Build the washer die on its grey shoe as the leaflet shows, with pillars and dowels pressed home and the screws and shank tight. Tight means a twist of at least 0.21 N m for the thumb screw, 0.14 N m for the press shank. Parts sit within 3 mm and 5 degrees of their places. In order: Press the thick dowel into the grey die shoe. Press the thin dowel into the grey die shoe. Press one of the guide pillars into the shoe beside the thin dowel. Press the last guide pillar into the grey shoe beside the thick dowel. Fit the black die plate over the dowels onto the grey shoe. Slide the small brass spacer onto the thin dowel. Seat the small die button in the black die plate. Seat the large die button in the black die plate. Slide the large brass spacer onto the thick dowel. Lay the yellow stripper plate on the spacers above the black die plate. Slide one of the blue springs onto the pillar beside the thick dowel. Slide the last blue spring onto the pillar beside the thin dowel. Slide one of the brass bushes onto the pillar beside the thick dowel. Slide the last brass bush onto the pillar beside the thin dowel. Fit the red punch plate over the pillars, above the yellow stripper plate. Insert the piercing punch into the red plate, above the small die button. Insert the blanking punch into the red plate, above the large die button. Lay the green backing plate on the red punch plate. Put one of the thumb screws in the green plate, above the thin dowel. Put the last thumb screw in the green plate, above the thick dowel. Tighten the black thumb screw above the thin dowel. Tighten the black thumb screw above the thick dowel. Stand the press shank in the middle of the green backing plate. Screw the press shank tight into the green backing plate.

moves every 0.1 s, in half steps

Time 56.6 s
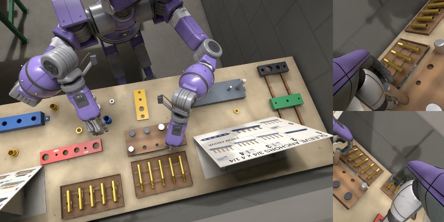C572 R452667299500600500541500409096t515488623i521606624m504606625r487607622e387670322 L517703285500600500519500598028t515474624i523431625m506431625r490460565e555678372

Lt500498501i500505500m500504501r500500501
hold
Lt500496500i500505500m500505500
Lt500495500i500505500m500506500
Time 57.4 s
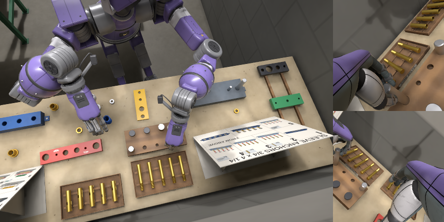C572 R452667300500600500541500409096t515488623i521606624m504606625r487607622e387670322 L517703285500600500519500598015t515470625i524440626m506440626r490460566e555678372

Lt501482494i499507497m500507496r500500497
Lt502478492i499510496m500510495
Lr500500497
Lt502480493i498510497r500500497
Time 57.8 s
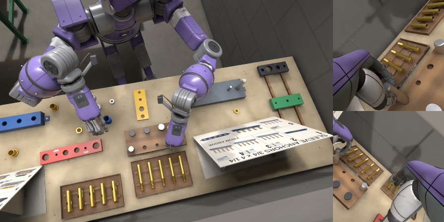C572 R452667299500600500541500409096t515488623i521606624m504606625r487607622e387670322 L517703285500600500519500598012t515467624i524441625m507440625r490460563e555678372

Lr500500497
Lr500500497
L500498500
L500490500r500499497
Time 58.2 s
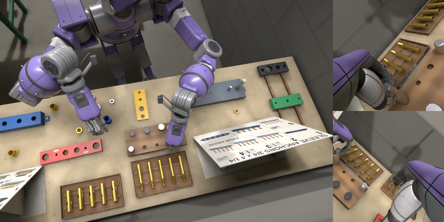C572 R452667299500600500541500409096t515488623i521606624m504606625r487607622e387670322 L517703285500600500519500598012t515467624i524440625m507440625r490460559e555678372

L500480500
L499472503
L499468503r500499498
L500458500
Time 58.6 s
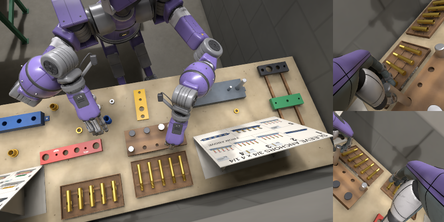C572 R452667299500600500541500409096t515488623i521606624m504606625r487607622e387670322 L517698285500600500519500598012t515467624i524440625m507440625r490458556e555676371

L499448498
L498436501
L502430508
L513444529
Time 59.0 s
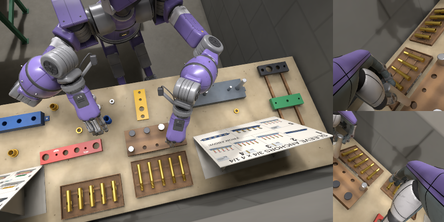C572 R452667299500600500541500409096t515488623i521606624m504606625r487607622e387670322 L517685286500600500519500598012t515467624i524440625m507440625r490458556e553670370

L527464552e540488532
L537482569e556500545
L541488578e560508555
L541494583e558512561
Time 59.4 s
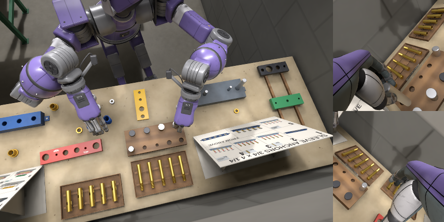C572 R452666299500600500541500409096t515488623i521606624m504606625r487607622e388670322 L525681301500600499518501598012t515467624i524441625m507440625r490458556e563669378

L542498584
L543504586
L545504581t503480493r500499500
L545506578
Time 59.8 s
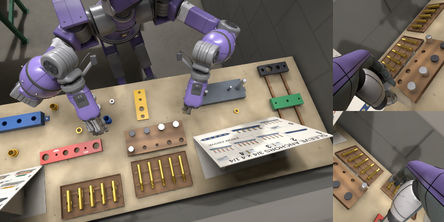C572 R452667299500600500541500409096t515488623i521606624m504606625r487607622e388670322 L532682316500600499518501598012t515467624i524441625m507440625r490457556e574672392

L547506577
L548508578
L547510577
L541514567e526504580
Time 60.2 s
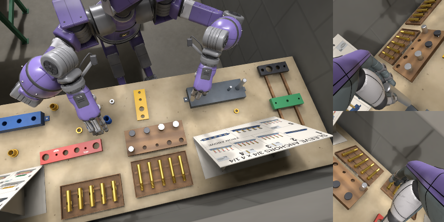C572 R452667299500600500541500409096t515488623i521606624m504606625r487607622e388670322 L543684333500600499518501598012t516467624i524440625m507440625r490457556e582675408

L531518551
L523522533
L515528521
L511532514
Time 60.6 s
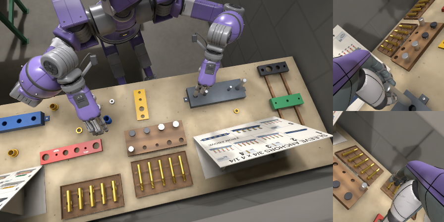C572 R452667299500600500541500409096t515488623i521606624m504606625r487607622e388670322 L547689339500600500519500598012t516467624i524440625m507440625r490457556e584677420

L509534511
L507532507
L506526506
L504514502
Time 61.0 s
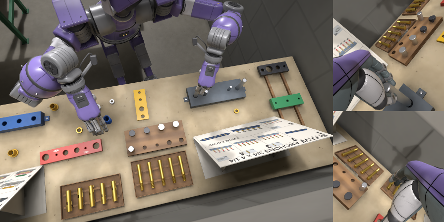C572 R452667299500600500541500409096t515488623i521606624m504606625r487607622e388670322 L549696341500600500519500598012t516467624i524440625m507440625r490457556e585679425

hold
hold
hold
L498502501
L498504501
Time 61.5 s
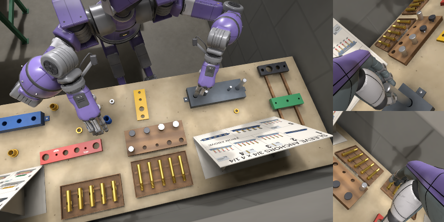C572 R452667299500600500541500409096t515488623i521606624m504606625r487607622e388670322 L549696341500600500519500598012t516467624i524440625m507440625r490457556e585679425

L500508500
L500508500
L498508501
L498506501
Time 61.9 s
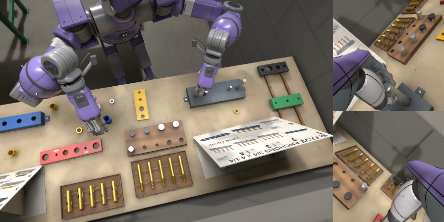C572 R452667299500600500541500409096t515488623i521606624m504606625r487607622e388670322 L549698341500600500519500598012t516467624i524440625m507440625r490457556e585680426

L500504500
hold
hold
hold
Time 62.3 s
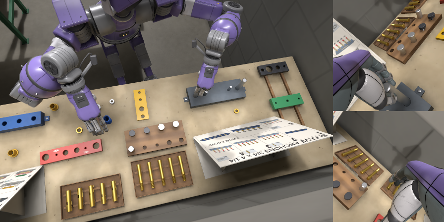C572 R452667299500600500541500409096t515488623i521606624m504606625r487607622e388670322 L549699341500600500519500598012t516467624i524440625m507440625r490457556e585680426

L500504500t504472488i497515494m498514493
L500510500t504469485i497517493m498516492
L500512500t504468485i497518493m499517492
L500512500i496518492
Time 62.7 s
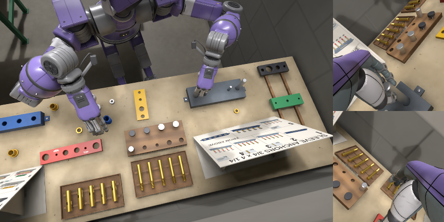C572 R452667299500600500541500409096t515488623i521606624m504606625r487607622e388670322 L549701341500600500519500598010t516465623i526441625m505441625r490457556e585681427

L500514500
L499514503
L498514501
L498516501
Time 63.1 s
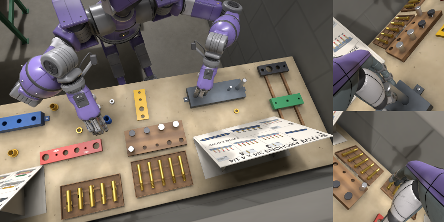C572 R452667300500600500541500409096t515488623i521606624m504606625r487607622e388670322 L549703341500600499518501598010t516466624i524441625m505442625r490457556e585681428

L497516499
hold
Lm500514493
hold
Lt503470487i497516493m500513494
L497510499t502476491i497514495m500510496
L497504499t501480493i497512496m500508497
L497498499t501482494i497510496m500507497
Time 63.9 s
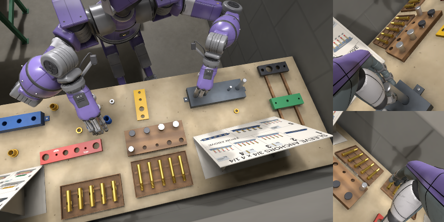C572 R452667300500600500541500409096t515488623i521606624m504606625r487607622e388670322 L549703341500600499518501598011t516467624i524441625m505442625r490457556e585681428

L497494499t500484495i497510497m501506498
L497490499t500485496i498509497m501505498
L497486499t500486496i498508497
Lt501487496m500505498
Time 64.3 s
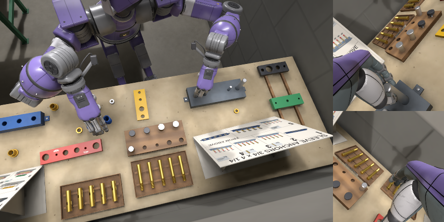C572 R452667299500600500541500409096t515488623i521606624m504606625r487607622e388670322 L549702341500600500518500598012t516467625i524441625m506441626r490457556e585681427

hold
Lt501487496i499507498
Li499506498
L500494500t500490497i499505498m500504498
L500496500t500497499i499502499m500501499
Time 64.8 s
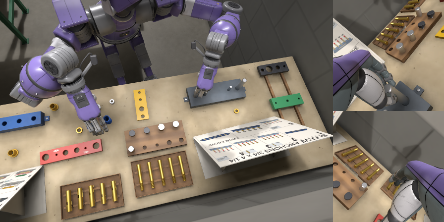C572 R452667299500600500541500409096t515488623i521606624m504606625r487607622e388670322 L549701341500600500519500598013t516468625i524441625m506440626r490457556e585681427

L500498500t500501500i500499500m500499500
Lt500501500i500499500m500499500
Lt500501500i500498500m500498500
Lt500502500i500497500m500498500
Lt500505500i500494500m500494500r500501502
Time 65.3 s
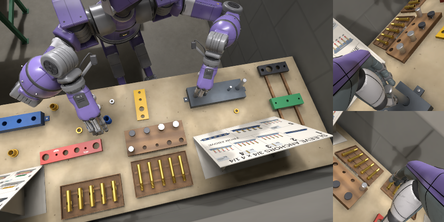C572 R452667300500600500541500409096t515488623i521606624m504606625r487607622e388670322 L549701341500600500519500598017t516471625i524439625m506438626r490457556e585681427

Lt500509499i500489500m500490499r500501505
Lt500509499i500489500m500489499r500503506
Lr500502506
Lr500501505
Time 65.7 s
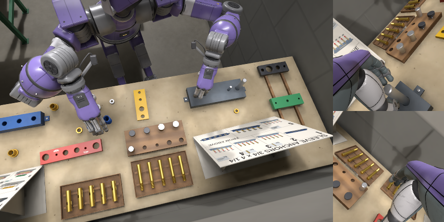C572 R452667299500600500541500409096t515488623i521606624m504606625r487607622e388670322 L549701341500600500519500598039t515480624i524426625m506426625r490460562e585681427

hold
Lr500500502
hold
hold
L500486500
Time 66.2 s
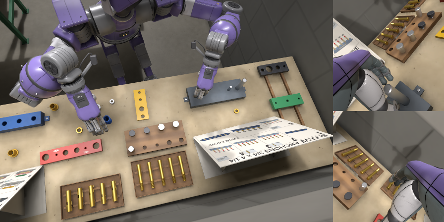C572 R452667299500600500541500409096t515488623i521606624m504606625r487607622e388670322 L549701341500600500519500598041t515481624i524426625m506425625r490460566e585681427

L500468500
L499450498
L502440499t500501500i500499500m500499500e500474481
L513444506500498500500
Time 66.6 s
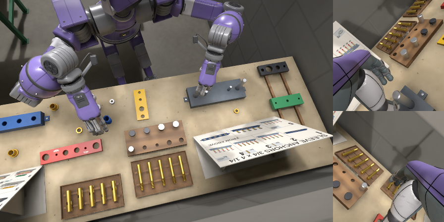C572 R452667299500600500541500409096t515488623i521606624m504606625r487607622e388670322 L549690341500600500519500598042t515482624i524425625m506425625r490460566e585678423

L532458513500494500500t500503500i500497500m500497500
L560478524500488500500t500504500i500496500m500496500
L580490531500484500500m500497500
L589500535500482500500t500505500i500495500m500495500
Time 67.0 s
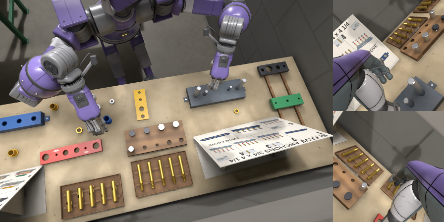C572 R452667299500600500541500409096t515488623i521606624m504606625r487607622e387670322 L559686345500600500511500599049t515485624i524422625m506421625r490460566e586675430

L591500533500480500500t500502500i500498500m500498500
L591500533500480500500t500506500i500494500m500494500
L588500533500480500500t500502500i500498500m500498500
L592500535502480499500t500507500i500493500m500493500
